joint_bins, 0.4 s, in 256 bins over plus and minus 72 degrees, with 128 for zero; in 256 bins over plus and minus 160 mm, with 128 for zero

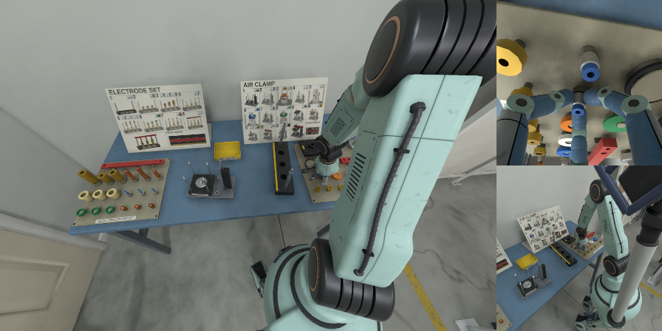R joints 37 22 131 -39 17 40, 260 -290 890, -5 -29 -96, 78 -61 15, 14, tips 0 -15 144, 12 7 144, -13 7 144. Torso joints 280. Base. Head -24 54. Camera 39 180 1520, 53 -24 -81, -41 -91 0

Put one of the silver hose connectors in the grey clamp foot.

128 128 128 128 128 128 0 128 130 128 125 127 127 131 126 127 128 128 128 128 128 128
